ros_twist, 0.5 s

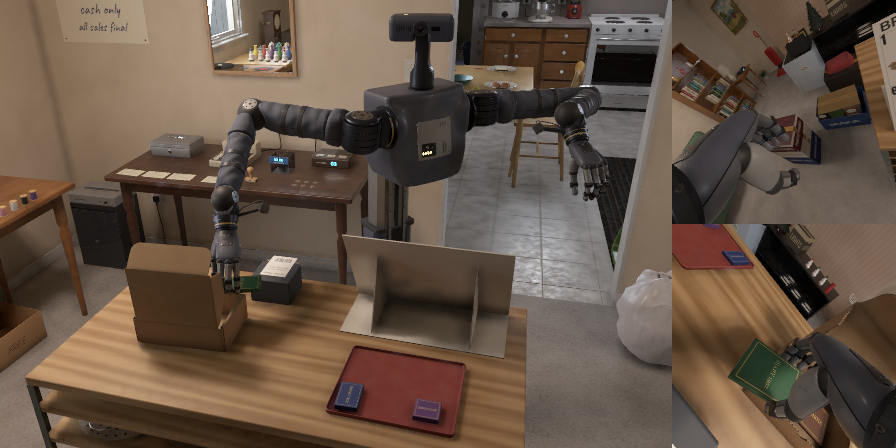R 122 -656 122, 1 0 -100, 90 -43 1, 64, tips 15 8 125, 21 87 126, 4 87 125, -13 86 122, -28 84 109. L 498 196 306, 14 -4 -99, -94 31 -14, 41, tips 15 -19 124, 21 -75 125, 4 -75 125, -12 -76 122, -28 -77 109. Base. Camera 1455 -1109 945, -78 45 -43, 51 86 -3

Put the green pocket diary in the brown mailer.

right_twist: {linear: {x: -0.063, y: -0.125, z: -0.016}, angular: {x: -0.01, y: -0.01, z: -0.53}}
right_gripper: {position: 0.049}
right_thumb: {thumb_x: 0.003, thumb_y: -0.002, thumb_z: 0.000}
right_index: {index_x: 0.000, index_y: 0.000, index_z: 0.000}
right_middle: {middle_x: 0.000, middle_y: 0.000, middle_z: 0.000}
right_ring: {ring_x: 0.000, ring_y: 0.000, ring_z: 0.000}
right_little: {little_x: 0.000, little_y: 0.000, little_z: 0.000}
left_twist: {linear: {x: 0.000, y: 0.000, z: 0.000}, angular: {x: 0.00, y: 0.00, z: 0.00}}
left_gripper: {position: 0.041}
left_thumb: {thumb_x: 0.000, thumb_y: 0.000, thumb_z: 0.000}
left_index: {index_x: 0.000, index_y: 0.000, index_z: 0.000}
left_middle: {middle_x: 0.000, middle_y: 0.000, middle_z: 0.000}
left_ring: {ring_x: 0.000, ring_y: 0.000, ring_z: 0.000}
left_little: {little_x: 0.000, little_y: 0.000, little_z: 0.000}
cmd_vel: {linear: {x: 0.000, y: 0.000}, angular: {z: 0.000}}
